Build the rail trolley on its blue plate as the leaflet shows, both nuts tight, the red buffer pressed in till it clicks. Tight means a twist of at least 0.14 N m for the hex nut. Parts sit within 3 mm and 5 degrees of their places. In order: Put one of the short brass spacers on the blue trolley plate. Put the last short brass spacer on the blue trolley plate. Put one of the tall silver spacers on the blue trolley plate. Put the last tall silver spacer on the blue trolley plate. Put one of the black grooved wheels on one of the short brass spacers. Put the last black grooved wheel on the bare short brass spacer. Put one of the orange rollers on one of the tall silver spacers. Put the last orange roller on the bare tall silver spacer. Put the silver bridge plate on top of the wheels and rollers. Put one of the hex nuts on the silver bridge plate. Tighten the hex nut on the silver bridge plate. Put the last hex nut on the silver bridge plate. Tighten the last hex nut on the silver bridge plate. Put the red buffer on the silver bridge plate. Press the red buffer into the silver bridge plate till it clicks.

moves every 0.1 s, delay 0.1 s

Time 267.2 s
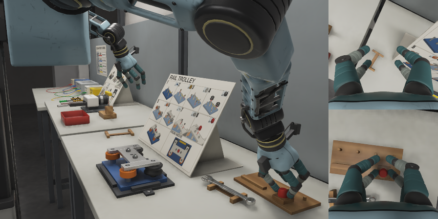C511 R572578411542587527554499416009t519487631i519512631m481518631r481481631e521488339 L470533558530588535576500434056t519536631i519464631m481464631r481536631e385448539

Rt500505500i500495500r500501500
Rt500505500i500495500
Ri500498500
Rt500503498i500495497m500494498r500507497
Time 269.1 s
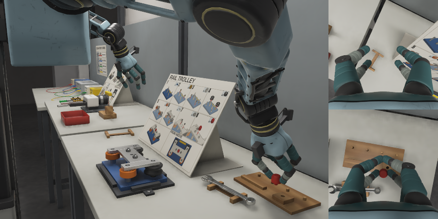C511 R566569414541587529559499419000t519494630i519505630m481516630r481484630e520485335 L470533558530588535576500434056t519536631i519464631m481464631r481536631e385448539

R439486524500481500500
R437487525500481501500
R437488526500480501500e503501505
R436489527501480501500e506501510
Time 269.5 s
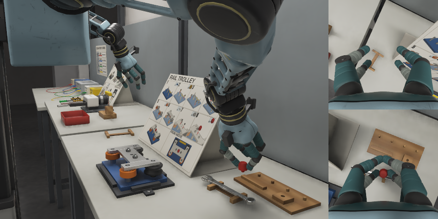C511 R547564422534586537574499433000t519494630i519505630m481516630r481484630e519484333 L470532558530588535576500434056t519536631i519464631m481464631r481536631e385449539

R436489528501480500500e508503513
R435489527500480501500
R435489526500480501500
R435489526500480501500
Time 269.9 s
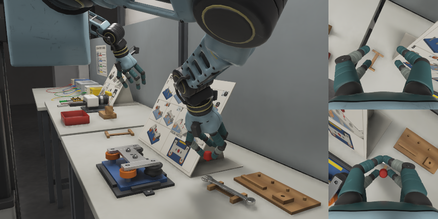C511 R527561432525586544587499452000t519494630i519505630m481516630r481484630e521485337 L470533558530588535576500434056t519536631i519464631m481464631r481536631e385449539

R436490527500480500500
R436490527500480500500
R437490527501481500500
R437489527501481501500
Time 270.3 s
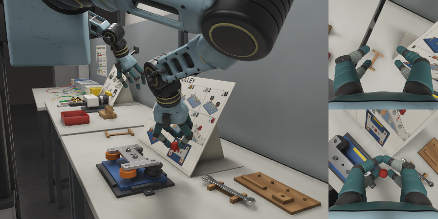C511 R505557441514587548596499473000t519494630i519505630m481516630r481484630e524490347 L470532558530588535576500435056t519536631i519464631m481464631r481536631e385449539

R438491527501481501500e508513550
R441494526500481501500
R452502520500484500500
R465509514500488500500
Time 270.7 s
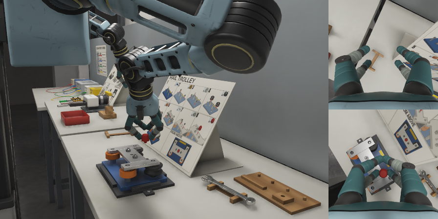C511 R485555451504586550600499494000t519494630i519505630m481516630r481484630e527495362 L470533558530588535576500435056t519536631i519464631m481464631r481536631e385449539

R481514507
R492516502
R498513498
hold
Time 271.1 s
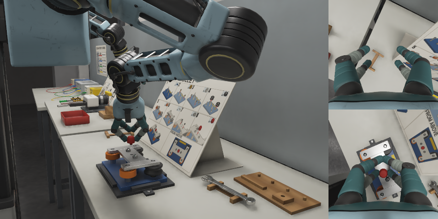C511 R476559455498587550600499504000t519494630i519505630m481516630r481484630e526499370 L470533558530588535576500434056t519536631i519464631m481464631r481536631e385449539

hold
hold
hold
hold
R499501499
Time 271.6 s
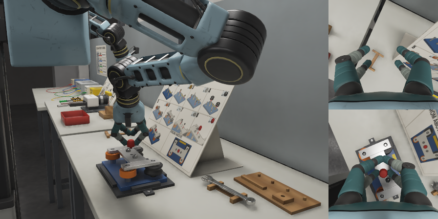C511 R476560455498587550600500504000t519494630i519505630m481516630r481484630e526499370 L470533558530589535576500434056t519536631i519464631m481464631r481536631e385449539

R499503500
R500505500
R501506501
R501507500
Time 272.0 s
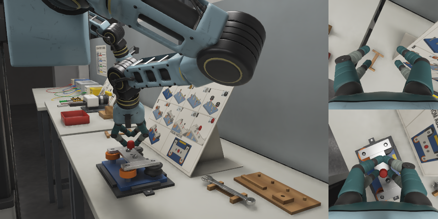C511 R476562455498587550600500504000t519494630i519505630m481516630r481484630e526500370 L470533558530588535576500434056t519536631i519464631m481464631r481536631e385449539

R500507500
R500507500
R500507500
R500507499
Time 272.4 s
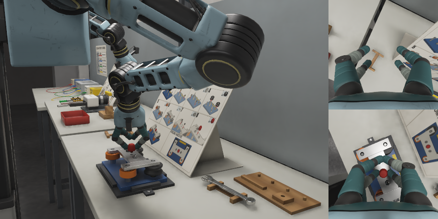C511 R477564456498586550600500504000t519494630i519505630m481516630r481484630e525501370 L470533558530588535576500434056t519536631i519464631m481464631r481536631e385449539

R499506498
R499506498
R499507498
R499509498
